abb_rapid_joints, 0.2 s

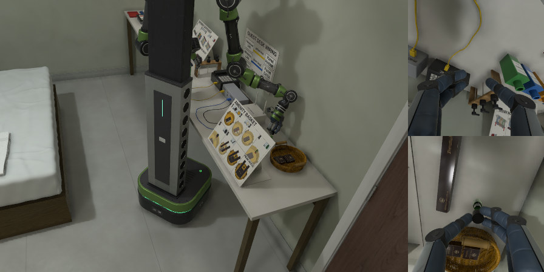R joints 77 8 70 -32 -102 -54, 108 -602 86, 0 0 -100, 92 -39 0, 13, tips 0 -14 145, 12 15 146, -12 16 147. L joints -31 -18 108 -44 -85 -57, 409 128 173, 41 -11 -91, 18 98 -4, 34, tips 0 26 145, 12 -25 146, -12 -25 147. Torso joints 843. Base. Camera -1458 -892 1208, 71 34 -62, 48 -87 8
T_ROB_R: MoveAbsJ [77.4,8.3,69.5,-32.1,-101.8,-54.2], vmax, fine, tool0;
T_ROB_R: g_MoveTo 12.6;
T_ROB_R: Set_thumb [0.0,-14.1,145.1];
T_ROB_R: Set_index [11.5,15.1,146.2];
T_ROB_R: Set_middle [-11.5,16.0,146.6];
T_ROB_L: MoveAbsJ [-31.3,-18.1,107.9,-43.9,-85.0,-57.5], vmax, fine, tool0;
T_ROB_L: g_MoveTo 34.2;
T_ROB_L: Set_thumb [0.0,26.0,145.1];
T_ROB_L: Set_index [11.5,-25.4,146.4];
T_ROB_L: Set_middle [-11.5,-25.2,146.9];
Set_torso [843.0];
Set_base [0.0,0.0,0.0];

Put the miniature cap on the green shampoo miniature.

T_ROB_R: MoveAbsJ [77.4,8.3,69.4,-32.0,-101.7,-54.0], vmax, fine, tool0;
T_ROB_R: g_MoveTo 0.0;
T_ROB_R: Set_thumb [0.0,-10.3,143.9];
T_ROB_R: Set_index [11.5,12.0,145.1];
T_ROB_R: Set_middle [-11.5,11.7,145.0];
T_ROB_L: g_MoveTo 34.5;
T_ROB_L: Set_thumb [0.0,26.6,145.4];
T_ROB_L: Set_index [11.5,-25.5,146.3];
T_ROB_L: Set_middle [-11.5,-25.3,146.7];
Set_base [0.0,-0.1,0.0];
